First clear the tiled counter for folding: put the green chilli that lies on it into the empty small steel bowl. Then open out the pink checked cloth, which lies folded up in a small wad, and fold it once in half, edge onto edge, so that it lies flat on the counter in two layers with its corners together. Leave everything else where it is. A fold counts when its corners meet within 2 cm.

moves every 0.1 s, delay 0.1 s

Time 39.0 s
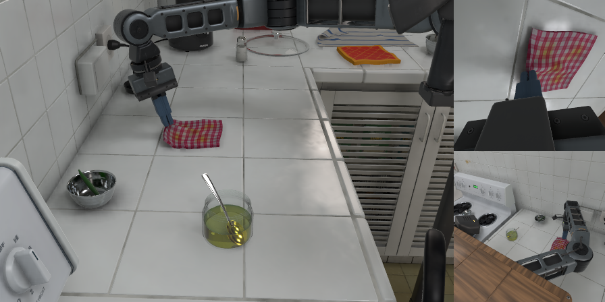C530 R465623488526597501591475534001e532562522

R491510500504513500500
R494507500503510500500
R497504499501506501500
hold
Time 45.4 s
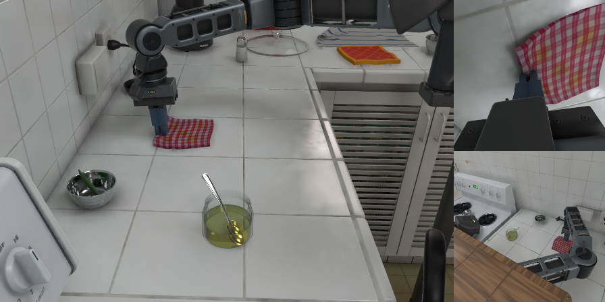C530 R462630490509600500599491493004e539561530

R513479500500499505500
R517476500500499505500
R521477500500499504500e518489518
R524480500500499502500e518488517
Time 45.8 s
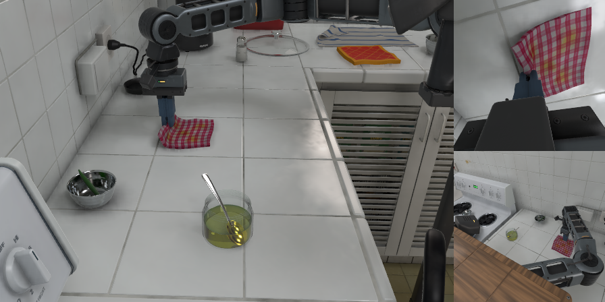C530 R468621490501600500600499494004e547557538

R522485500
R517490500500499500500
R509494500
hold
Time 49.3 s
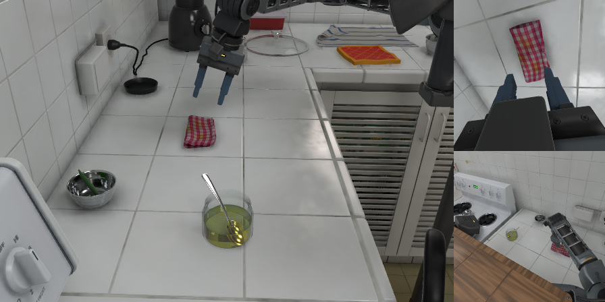C530 R488602489476597502597524495057e565547551

R488456493499499486500e470467481
R489461494499499488524e474469481
R492469495500500491500
R495479497500500494500
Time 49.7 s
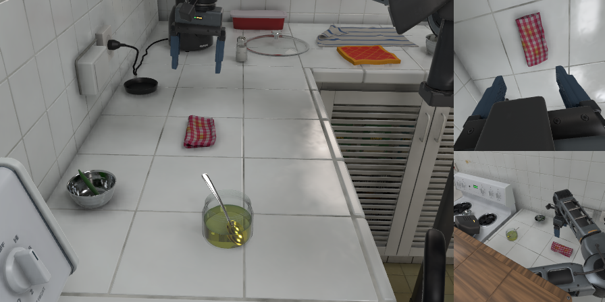C530 R482584487496600500600504496093e554535543

R498489499500500497500
hold
hold
hold
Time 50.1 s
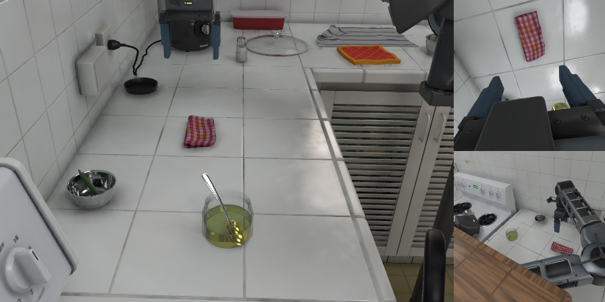C530 R481581486500600500600500496094e552534542

hold
hold
hold
hold
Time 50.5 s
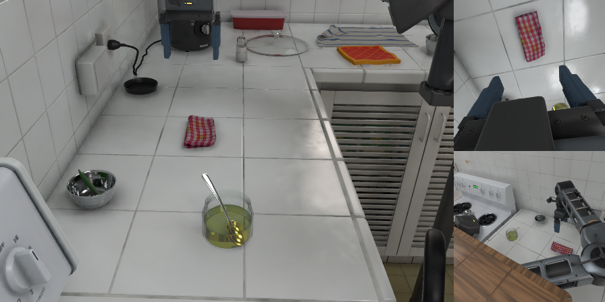C530 R481581486500600500600500496094e552534542

hold
hold
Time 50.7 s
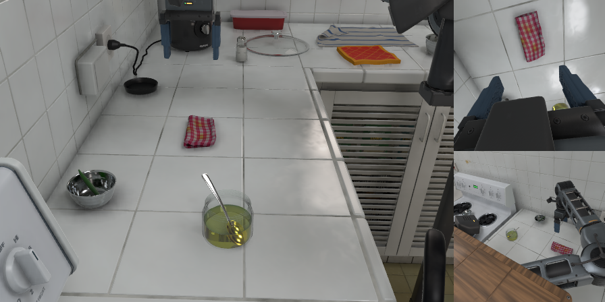C530 R481581486500600500600500496094e552534542

hold
hold
hold
hold
hold
hold
hold
hold
hold
R501499500
hold
hold
R501498500
done
